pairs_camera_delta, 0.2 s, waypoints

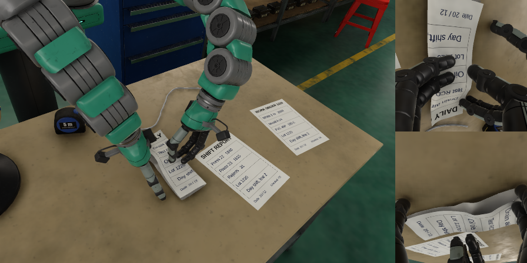R -110 90 720, 20 55 81, -38 -72 58, 126, tips 0 -73 146, 12 72 147, -12 72 147. L -46 59 719, -46 80 39, -61 4 -79, 14, tips 0 16 146, 12 -15 146, -12 -15 146. Camera 602, 14 -70 -70

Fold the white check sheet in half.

R: position x=+0 y=+0 z=+0 thumb thumb_x=+0 thumb_y=+0 thumb_z=+0 middle middle_x=+0 middle_y=+0 middle_z=+0 | L: position x=+2 y=-2 z=+4 rotation rx=-0.1 ry=+0.3 rz=+0.3 grip=+1 thumb thumb_x=+0 thumb_y=+0 thumb_z=+0 index index_x=+0 index_y=-1 index_z=+0 middle middle_x=+0 middle_y=+0 middle_z=+0
